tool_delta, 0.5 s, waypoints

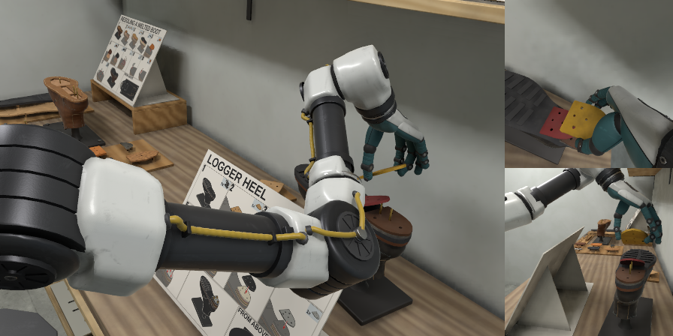R 262 371 769, 0 100 -1, 88 1 48, 62, tips 14 8 124, 23 89 126, 3 81 125, -13 107 121, -28 104 102. Base. Camera 658, 2 44 90, 100 -4 0

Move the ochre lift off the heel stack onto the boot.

R687492546504563501486t500505500i500496500m500500500r500500500l500500500 B500500500
